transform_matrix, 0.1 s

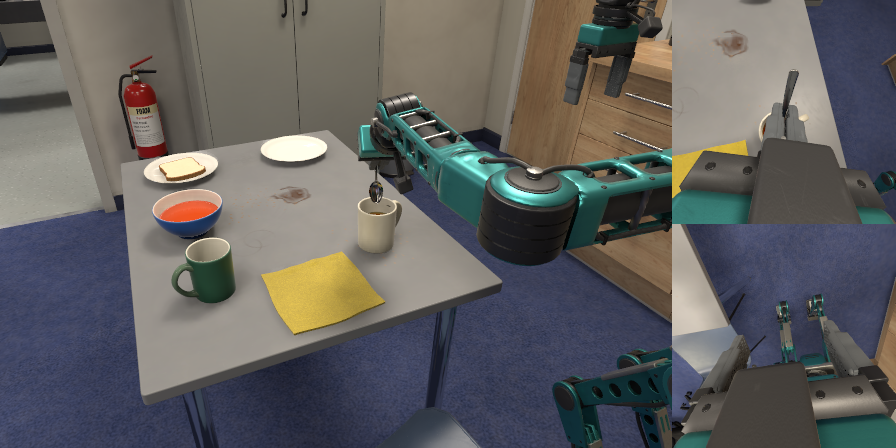R 403 73 1036, 0 0 -100, 0 -100 0, 94. L 518 470 923, 70 -20 -68, -29 -96 -2, 6. Camera -240 869 1307, 79 -32 -52, -39 -92 -1
right matrix: 1.000 0.001 0.000 0.403 0.001 -1.000 0.000 0.073 0.000 0.000 -1.000 1.036; gripper: 0.094
left matrix: 0.648 -0.290 0.705 0.518 -0.213 -0.957 -0.198 0.470 0.731 -0.022 -0.681 0.923; gripper: 0.006

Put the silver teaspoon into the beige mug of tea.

left matrix: 0.634 -0.264 0.727 0.520 -0.176 -0.965 -0.197 0.466 0.753 -0.003 -0.658 0.926; gripper: 0.004
